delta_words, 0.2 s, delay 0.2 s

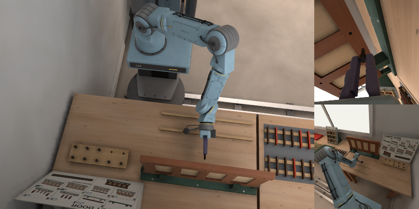R 185 1210 321, -6 28 -96, 21 94 27, 11. Base. Camera 1287, -2 91 41, 100 2 0

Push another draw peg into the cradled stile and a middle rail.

R right 65 down 1 near 38 tipnear 13 cw 2 tipleft 11 close 11 B500500500
